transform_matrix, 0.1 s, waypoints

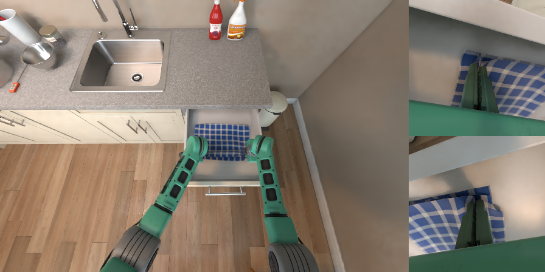R 469 -241 15, 11 0 -99, -99 0 -11, 3. L 467 31 16, 11 0 -99, 99 0 11, 3. Base. Head 0 69. Camera 256 0 849, 36 0 -93, 0 -100 0
right matrix: 0.001 -0.994 0.110 0.469 -1.000 -0.001 0.002 -0.241 -0.001 -0.110 -0.994 0.015; gripper: 0.003
left matrix: 0.001 0.994 0.110 0.467 1.000 -0.001 0.001 0.031 0.001 0.110 -0.994 0.016; gripper: 0.003
base: 0.000 0.000 0.000
head: -0.002 1.201

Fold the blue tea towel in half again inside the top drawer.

right matrix: 0.001 -0.999 0.049 0.471 -1.000 -0.001 0.002 -0.241 -0.002 -0.049 -0.999 0.024; gripper: 0.000
left matrix: 0.001 0.999 0.040 0.469 1.000 -0.001 0.002 0.031 0.002 0.040 -0.999 0.023; gripper: 0.005
base: -0.001 0.000 0.000
head: -0.009 1.200
